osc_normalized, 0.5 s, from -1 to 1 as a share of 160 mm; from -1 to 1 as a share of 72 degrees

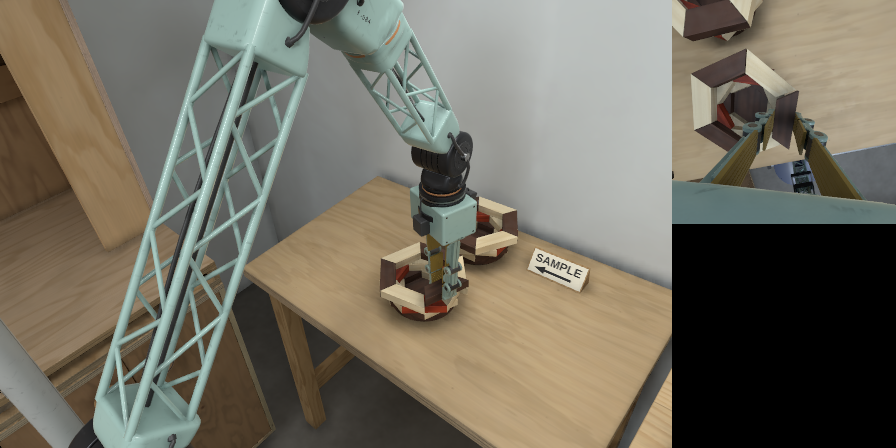R 714 3 135, 0 -1 -100, -34 -94 1, 36. Base. Camera 45 -459 927, 52 62 -60, 70 -71 -13

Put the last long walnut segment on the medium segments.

[0.006, 0.006, -0.057, 0.000, 0.000, 0.000, 0.69, 0.000, 0.000, 0.000]
